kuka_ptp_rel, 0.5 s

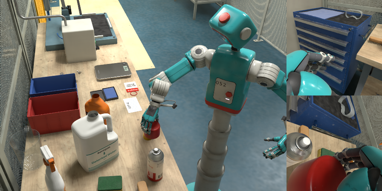R joints 60 34 -34 91 39 -90 28, 441 -169 211, 0 0 -100, 100 0 0, 60, tips 11 -13 79, 14 57 84, 3 57 84, -8 56 81, -18 54 72. L joints -31 44 39 120 98 -57 20, 266 237 172, 14 -81 -57, -98 -17 0, 63, tips 10 8 81, 14 -70 82, 3 -70 83, -8 -70 80, -19 -69 68. Torso joints 486. Camera 1174 227 988, -69 -41 -60, -51 86 0

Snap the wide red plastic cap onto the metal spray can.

R: PTP_REL {A1 8.39, A2 -13.71, A3 -5.24, A4 -22.16, A5 -5.83, A6 7.92, A7 -2.53}
R: GRIP(45.7)
L: PTP_REL {A1 -0.10, A2 -0.08, A3 0.12, A4 0.10, A5 0.01, A6 -0.03, A7 -0.02}
